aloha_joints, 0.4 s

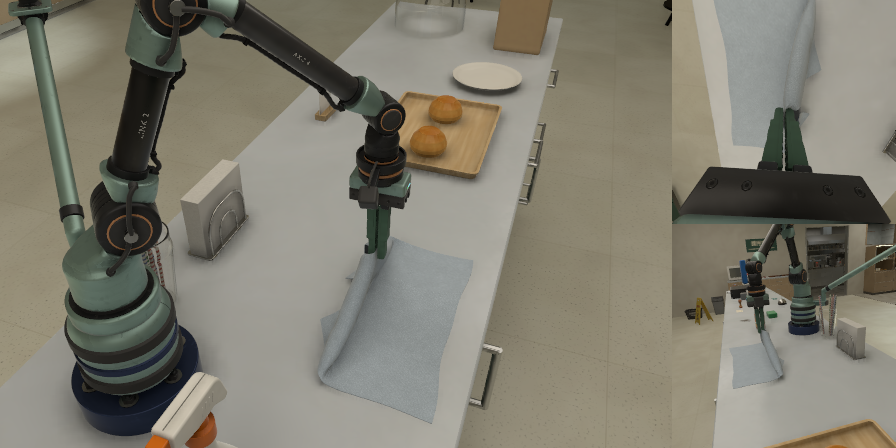R joints 0 16 114 49 -46, 383 0 127, 1 0 -100, -72 69 -1, 3. Camera 47 -614 705, 32 73 -60, 92 -40 -1
[0.000, 0.282, 1.989, 0.864, -0.804, 0.03]

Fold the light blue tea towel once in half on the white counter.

[0.117, 0.555, 1.748, 0.829, -0.924, 0.06]
